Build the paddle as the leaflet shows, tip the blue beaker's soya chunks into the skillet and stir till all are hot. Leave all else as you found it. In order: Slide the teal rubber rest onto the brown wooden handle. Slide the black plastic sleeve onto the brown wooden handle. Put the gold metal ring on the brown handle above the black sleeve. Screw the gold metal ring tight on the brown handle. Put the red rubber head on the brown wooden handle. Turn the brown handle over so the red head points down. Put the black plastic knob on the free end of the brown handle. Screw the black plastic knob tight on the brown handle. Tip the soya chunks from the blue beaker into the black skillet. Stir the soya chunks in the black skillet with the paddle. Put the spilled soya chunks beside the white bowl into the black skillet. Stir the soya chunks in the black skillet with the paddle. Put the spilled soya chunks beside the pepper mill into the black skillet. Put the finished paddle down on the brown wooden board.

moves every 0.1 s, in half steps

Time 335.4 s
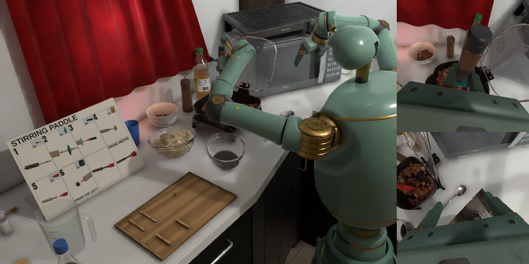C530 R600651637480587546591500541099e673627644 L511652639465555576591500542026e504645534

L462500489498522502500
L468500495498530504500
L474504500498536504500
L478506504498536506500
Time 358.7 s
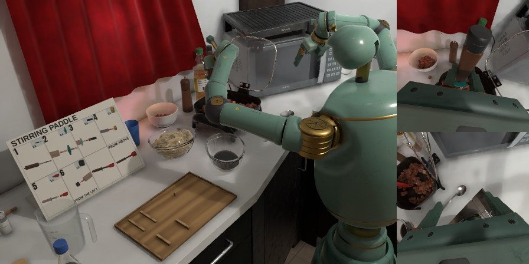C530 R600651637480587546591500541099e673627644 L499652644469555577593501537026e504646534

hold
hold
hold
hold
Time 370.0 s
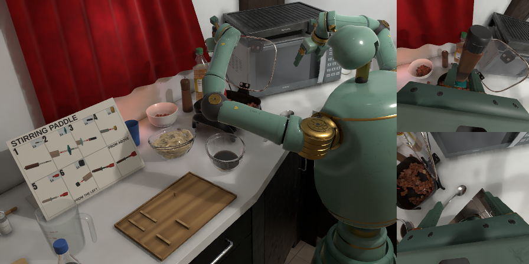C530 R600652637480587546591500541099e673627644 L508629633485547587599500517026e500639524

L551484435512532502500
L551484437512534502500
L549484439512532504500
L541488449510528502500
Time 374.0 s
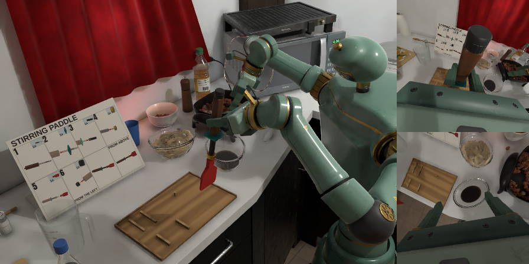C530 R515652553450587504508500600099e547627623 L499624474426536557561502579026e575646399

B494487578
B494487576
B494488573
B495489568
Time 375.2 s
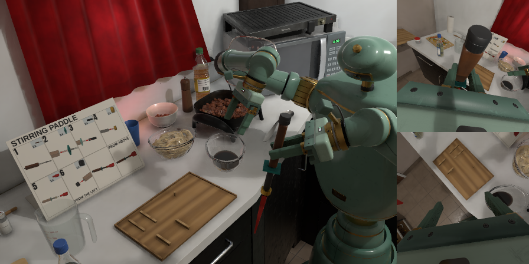C530 R514652516452587485470500595099e515627589 L529624436410536524527502596026e632646397

hold
hold
hold
R487510530500508498496
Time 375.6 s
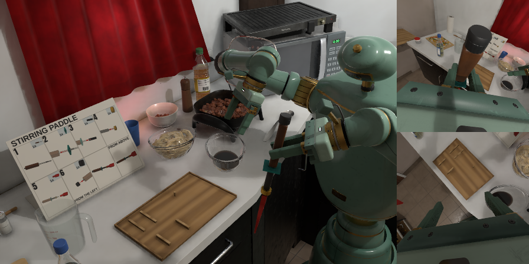C530 R514652516452587485470500595097e515627589 L529624436410536524527502596026e632646397

R473522560502516494491
R463530583502522492500
R458534593502524490495
R456536597504526490500
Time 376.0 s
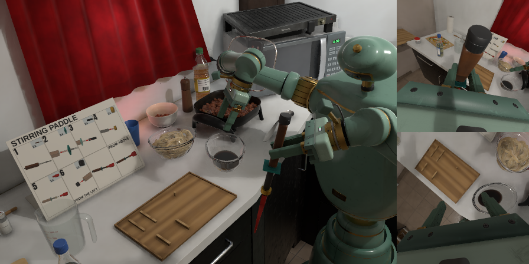C530 R505659535456590494486501599085e518633604 L529624436410536524527502596026e632646397

R456536597504528490495
R456534597504528490500
R456534599504526490495
R456534599504526492500
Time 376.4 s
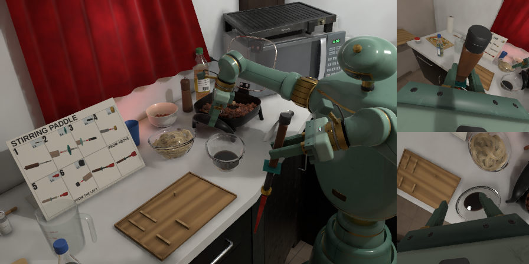C530 R496666556463593504506499600075e524642620 L529624436410536524527502596026e632646397

R456536599504528492495
R454534597504528490500
R456534597504526490495
R456534597504526492500
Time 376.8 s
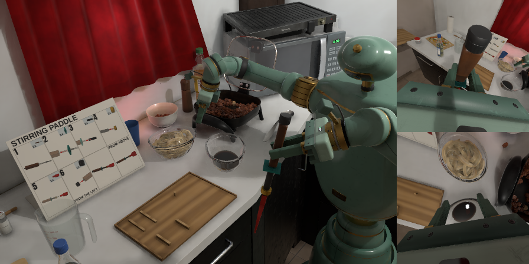C530 R486674577472595512526496596065e532649630 L529624436410536524527502596026e632646397

R456534597504528492495
R456534597504528492500
R454534597504526492495
R454534597504526492500
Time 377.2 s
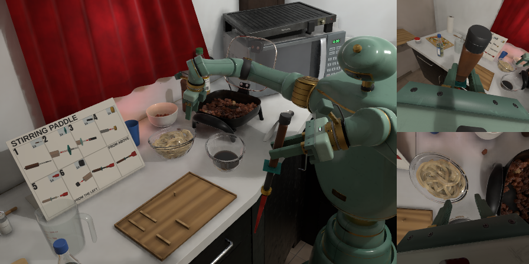C530 R476682598482597519544491589055e537652635 L529624436410536524527502596026e632646397

R456534595504528492495
R456534595504528492500
R454534595504526492494
R454534595504526492500
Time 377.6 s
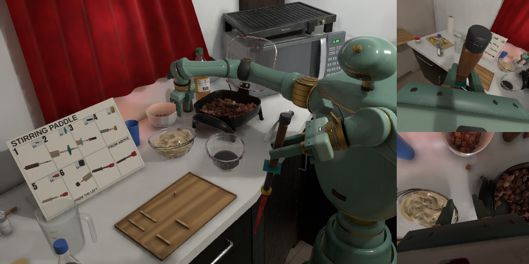C530 R467690618494597523561485578044e537653634 L529624436410536524527502596026e632646397

R456534593504526492500
R461536585504522494500
R467540569504518496497
R479544540502512498500
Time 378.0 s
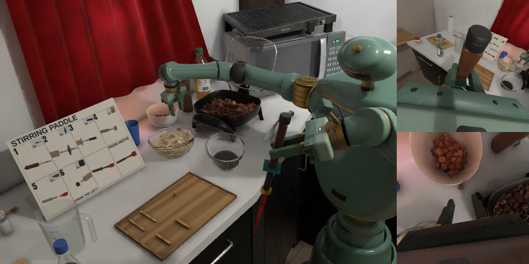C530 R459699635504597525571480567041e531654629 L529624436410536524527502596026e632646397

R490544516
R496528504
hold
hold
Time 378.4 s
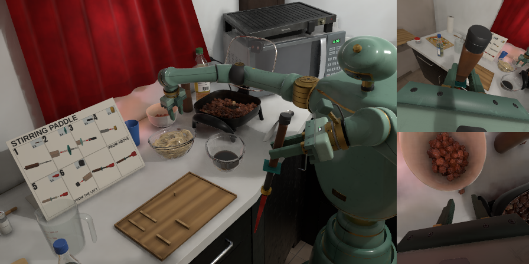C530 R459704636504597525572480567041e530655628 L529624436410536524527502596026e632646397

hold
hold
hold
hold
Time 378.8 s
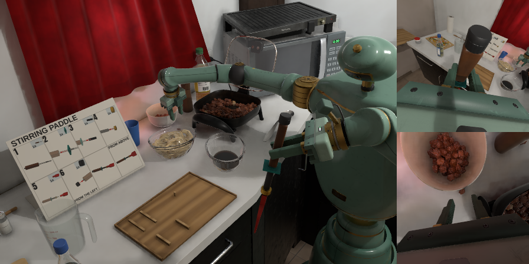C530 R459704636503597525572480567041e530655628 L529624436410536524527502596026e632646397

R500498498
hold
hold
hold
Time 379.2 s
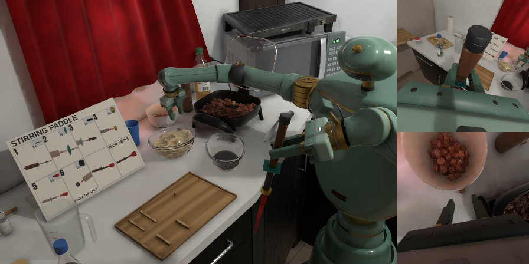C530 R458704636503597525572480567041e530655628 L529624436410536524527502596026e632646397

R502520504496496504497
R504542510492492506500
R508550514490490506500
R506546512490490506500
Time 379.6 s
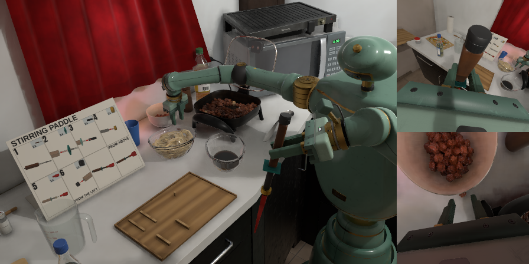C530 R459711637499598521569486571038e533656631 L529624436410536524527502596026e632646397

R504536508492494504500
R502526504
R500522506
R500522506500498502503
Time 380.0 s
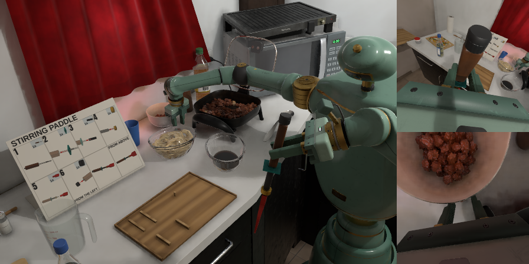C530 R459719639497598517567489573038e534657632 L529624436410536524527502596026e632646397

R500522504
R502520504500500500497
hold
R502504502500500500497
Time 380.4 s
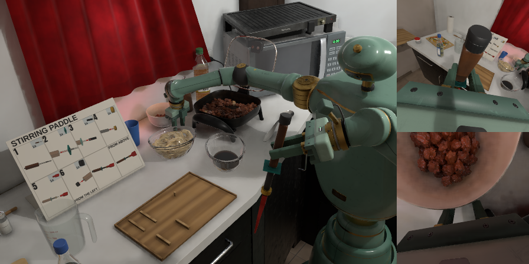C530 R459722639496598517567490574035e534658632 L529624436410536524527502596026e632646397

hold
R502504504500500500497
hold
R502504502502500498497
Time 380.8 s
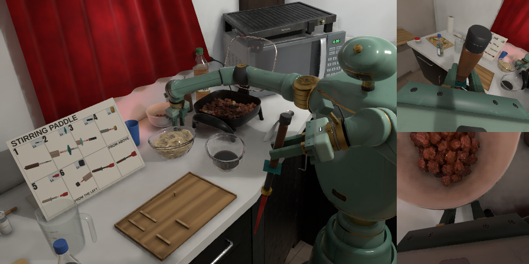C530 R459722639496599516567491574030e534658632 L529624436410536524527502596026e632646397

hold
R500502502502500498497
hold
R502502504500500500497
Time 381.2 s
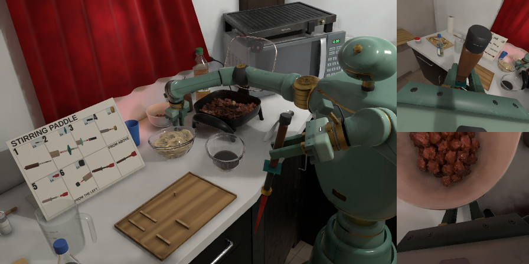C530 R459722639497599517567490574024e534658632 L529624436410536524527502596026e632646397

hold
R502502502500500500497
hold
R500502502502500500497
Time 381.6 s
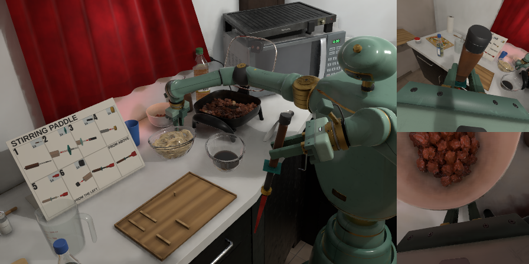C530 R459722639496599516567490574018e534658632 L529624436410536524527502596026e632646397

hold
R500502502500500500497
hold
R502502502500500500497
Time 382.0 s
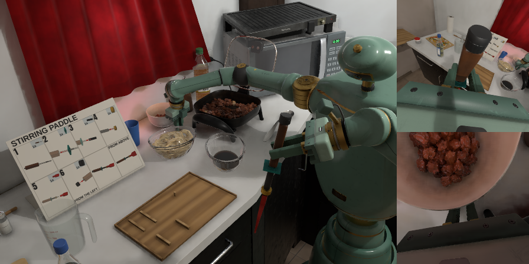C530 R459722639496599516567490574012e534658632 L529624436410536524527502596026e632646397

hold
R500502502502500500497
hold
R500502502500500498497
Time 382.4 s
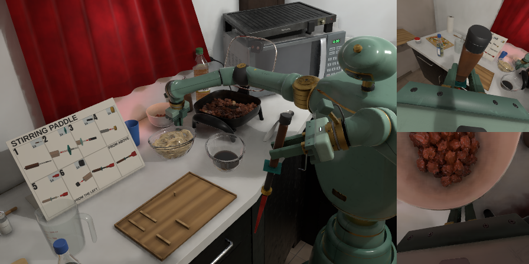C530 R459722639496598517567490574006e534658632 L529624436410536524527502596026e632646397

hold
R502502502500500500500
hold
hold
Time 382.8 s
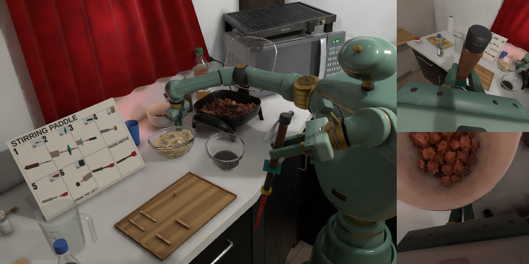C530 R459722639496599517567490574006e534658632 L529624436410536524527502596026e632646397

hold
hold
hold
hold
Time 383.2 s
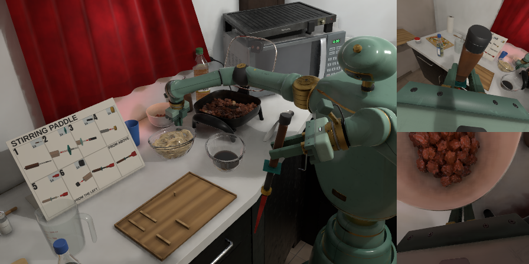C530 R459722639496599517567490574006e534658632 L529624436410536524527502596026e632646397

hold
hold
hold
hold
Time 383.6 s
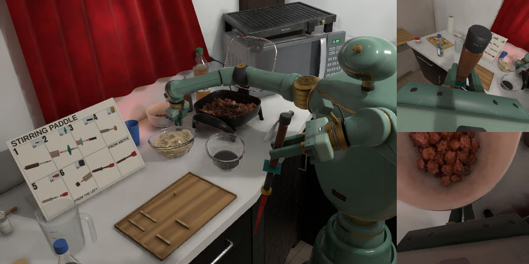C530 R459722639496599517567490574006e534658632 L529624436410536524527502596026e632646397

hold
hold
hold
hold
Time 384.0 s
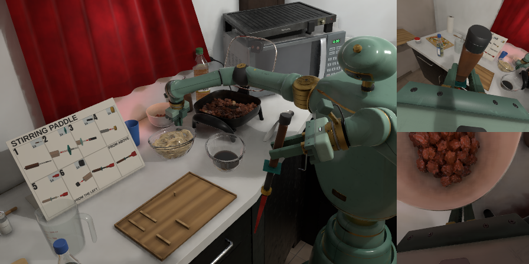C530 R459722639496599517567490574006e534658632 L529624436410536524527502596026e632646397

hold
hold
hold
hold
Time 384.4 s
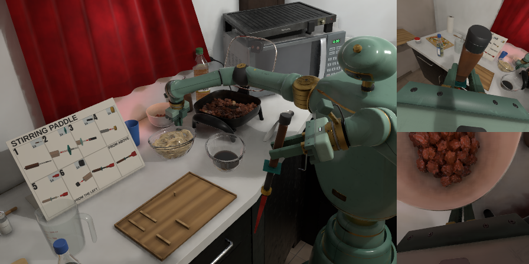C530 R459722639496599517567490574006e534658632 L529624436410536524527502596026e632646397

hold
hold
hold
hold
